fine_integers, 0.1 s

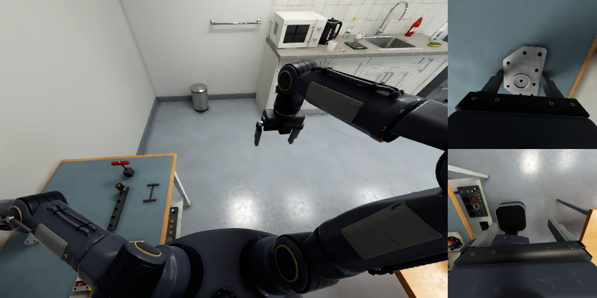R 394 -206 370, 0 0 -100, 0 -100 0, 110. L 274 792 12, 0 0 -100, 2 100 0, 80. Base. Camera 48 -4 775, 62 -5 -78, -8 -100 0
39427,-20594,37033,31408,-16,-26,11000,27381,79169,1221,-380,-31379,12,7964,0,0,0

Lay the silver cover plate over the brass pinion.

39428,-20595,37035,31411,-15,-29,11000,27383,79143,1185,-389,-31383,66,6967,5,3,-2
